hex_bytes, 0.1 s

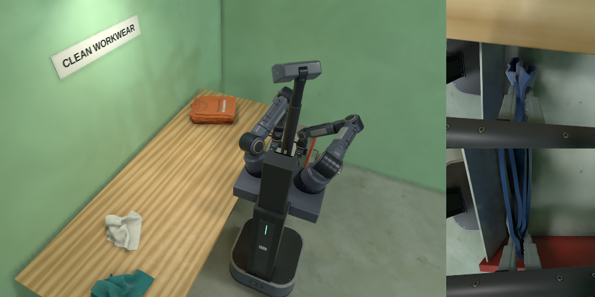R 493 1406 1384, -8 98 -17, 41 19 89, 8. L 341 1406 1455, -8 98 -17, 41 19 89, 11. Base. Camera 2184, 0 68 73, 100 1 0

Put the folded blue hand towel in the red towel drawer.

80088D87C8977F2807F537FB87F88088F7F3805EFC800800800
